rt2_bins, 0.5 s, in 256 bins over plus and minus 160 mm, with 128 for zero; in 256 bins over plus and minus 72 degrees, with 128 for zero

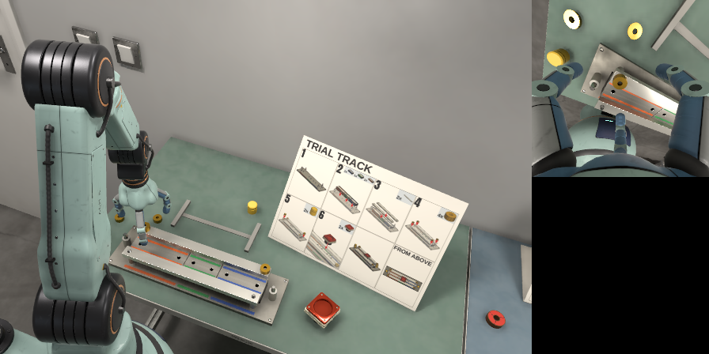R 324 112 91, -1 0 -100, 0 -100 0, 111, tips 0 -65 147, 54 31 146, -54 32 147. Base. Camera -270 -376 1011, 67 20 -71, 34 -94 6

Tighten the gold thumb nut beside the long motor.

0 128 129 128 128 127 147 121 128 139 128 116 121 128 140 121 128 128 128 128
